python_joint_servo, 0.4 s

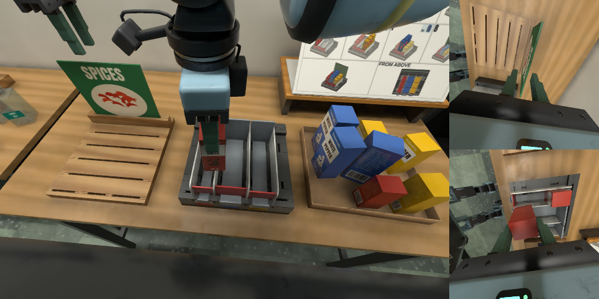R joints 140 7 -89 100 113 -91 -4, 389 42 1057, 0 0 -100, 99 11 0, 48. L joints 142 45 -97 76 -76 103 -58, 574 332 1091, 1 0 -100, 100 0 1, 28. Torso joints 392. Base. Camera 192 6 1285, 58 5 -81, 8 -100 0
right.servo_j([2.450, 0.129, -1.548, 1.737, 1.966, -1.582, -0.071])
right.gripper.move(0.048)
left.servo_j([2.472, 0.778, -1.701, 1.323, -1.326, 1.793, -1.020])
left.gripper.move(0.028)
torso.move(0.392)
base.move(0.000, 0.000, 0.000)

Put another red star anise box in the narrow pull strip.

right.servo_j([2.410, 0.061, -1.575, 1.707, 1.917, -1.544, 0.072])
right.gripper.move(0.043)
left.servo_j([2.484, 0.778, -1.698, 1.322, -1.324, 1.803, -1.019])
torso.move(0.387)
